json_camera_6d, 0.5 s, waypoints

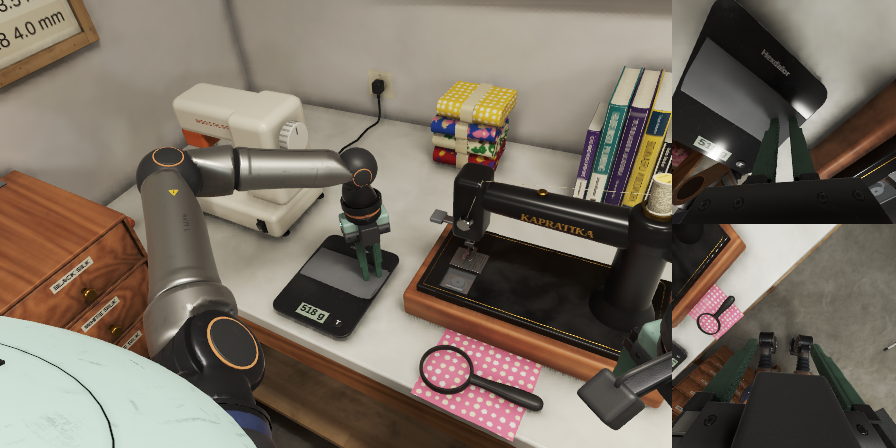R 257 190 398, 14 74 66, 22 63 -75, 80. L 67 90 925, 15 79 60, 97 -25 8, 13. Camera 1468, -14 -74 -66
{"right": {"position": [0.257, 0.190, 0.398], "rotation": [0.965, -0.250, 0.075, 0.220, 0.625, -0.749], "gripper": 0.080}, "left": {"position": [0.067, 0.090, 0.925], "rotation": [-0.213, -0.566, 0.797, 0.965, -0.248, 0.082], "gripper": 0.013}}

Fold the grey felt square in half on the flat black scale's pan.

{"right": {"position": [0.257, 0.190, 0.398], "rotation": [0.965, -0.250, 0.075, 0.220, 0.625, -0.749], "gripper": 0.080}, "left": {"position": [0.063, 0.074, 0.910], "rotation": [-0.223, -0.562, 0.796, 0.963, -0.253, 0.091], "gripper": 0.013}}
